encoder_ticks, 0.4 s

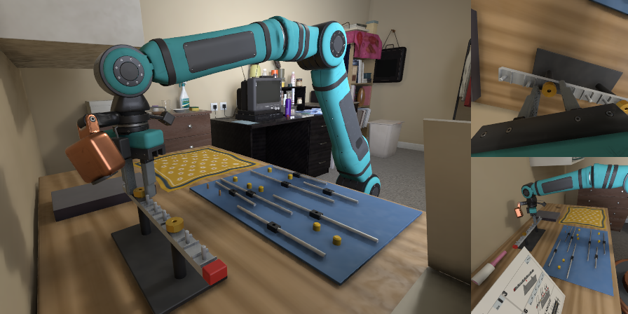R joints 17 25 77 0 78 -31, 867 -242 109, -1 0 -100, -25 97 0, 39. Base. Camera 1112 200 303, -75 -60 -27, -62 79 -3
2237,2334,2924,2044,2934,1694,39,0,0,2048

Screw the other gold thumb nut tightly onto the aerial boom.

2238,2335,2923,2045,2936,1673,39,0,0,2048
